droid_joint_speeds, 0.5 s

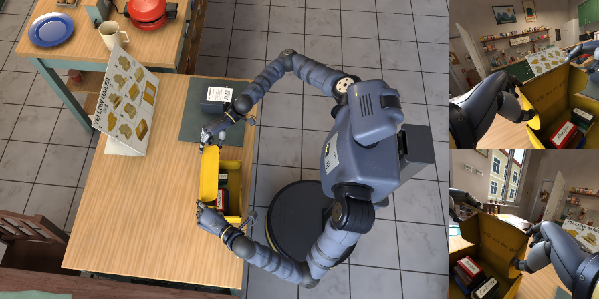R joints 59 46 -67 113 43 -26 54, 562 -19 1063, 22 64 -74, 77 35 53, 34, tips 15 13 124, 15 81 125, 7 44 75, -10 41 66, -22 39 60. L joints 13 28 7 120 63 -63 4, 538 205 1065, 34 -58 -74, -83 19 -53, 34, tips 15 -13 125, 16 -81 125, 6 -44 74, -10 -41 66, -21 -39 59. Torso joints 730. Base. Camera 398 551 2304, 8 -42 -90, -99 -12 -3

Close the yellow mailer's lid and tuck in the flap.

[-0.45, 0.11, 0.09, -0.03, -0.22, 0.89, -0.26, 0.65, 0.000, 0.000, 0.000, 0.000, 0.000, 0.000, 0.000, 0.000, 0.000, 0.000, 0.000, 0.000, 0.000, 0.000, 0.000, -0.38, -0.25, 0.26, -0.12, 0.88, 0.23, -1.15, 0.66, 0.000, 0.000, 0.000, 0.000, 0.000, 0.000, 0.000, 0.000, 0.000, 0.000, 0.000, 0.000, 0.000, 0.000, 0.000, 0.003, 0.000, 0.000, 0.000]
